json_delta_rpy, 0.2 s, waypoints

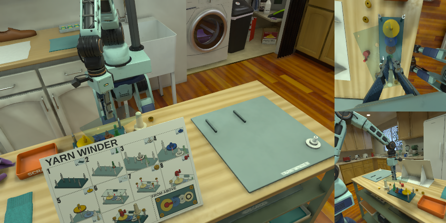R 454 -133 152, 0 0 -100, -93 -36 0, 11. Base. Camera 1272 -154 740, -75 25 -61, 36 93 -6

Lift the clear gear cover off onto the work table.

{"arm": {"position": {"x": 62.5, "y": 136.2, "z": 0.8}, "rotation": {"roll": 0.0, "pitch": -0.1, "yaw": 33.1}, "grip": 0.05}, "base": {"forward": -0.6, "left": -0.8, "turn_left": 0.0}}
